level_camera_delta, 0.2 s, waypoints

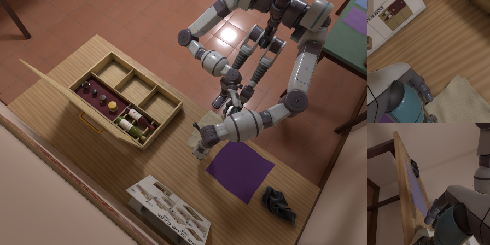R 377 1338 634, -44 70 -56, 37 -43 -82, 29, tips 21 33 153, 30 83 155, 6 83 154. L 225 1315 421, 39 83 40, 47 -55 69, 29, tips 21 -33 153, 30 -82 154, 6 -83 154. Base. Camera 2197, 7 91 40, 100 -8 0

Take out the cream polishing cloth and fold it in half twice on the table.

R494500503489503489502t500499500i500501500m500501500 L500494498498500504501t500501500i500499500m500499500
